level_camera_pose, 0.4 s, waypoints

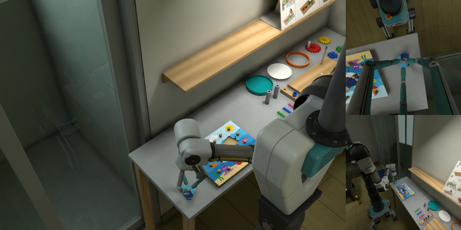R 12 1214 776, 0 100 0, -100 0 6, 21, tips 0 -17 199, 15 9 199, -15 8 199. Base. Camera 1262, -3 73 68, 100 4 0
R503804444500600500400500506021t500500500i500500500m500500500 B500500500

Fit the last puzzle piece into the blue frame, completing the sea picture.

R503810444500600500400500506015t500503500i496498500m504498500
